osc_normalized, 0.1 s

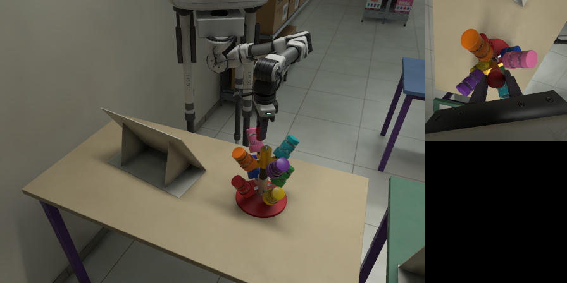R 736 83 311, 0 -1 -100, -100 -2 0, 36. Base. Camera 1608 -149 926, -80 6 -59, 9 100 -2

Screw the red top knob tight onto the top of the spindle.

[0.014, 0.029, -0.006, 0.000, 0.000, 0.000, 0.99, 0.000, 0.000, 0.000]
